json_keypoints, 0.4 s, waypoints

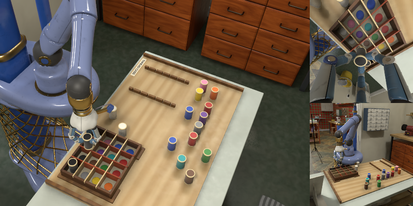R 376 -224 145, 2 1 -100, 37 -93 0, 27, tips 0 -23 145, 17 10 145, -19 10 145. Base. Camera 849 -806 1172, -25 61 -75, 90 43 6
{"arm": {"points": [374.3, -225.2, 265.0, 367.7, -202.5, 145.0, 384.8, -246.1, 145.0], "thumb": [0.0, -23.0, 145.4], "index": [17.3, 9.8, 145.2], "middle": [-18.8, 10.5, 145.4]}, "base": [0.0, 0.0, 0.000]}

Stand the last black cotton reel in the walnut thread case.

{"arm": {"points": [352.9, -237.8, 252.6, 347.7, -222.5, 132.6, 359.4, -252.6, 132.6], "thumb": [0.0, -4.0, 136.4], "index": [-3.7, -4.2, 132.2], "middle": [3.2, -3.5, 131.4]}, "base": [0.1, -0.2, 0.000]}
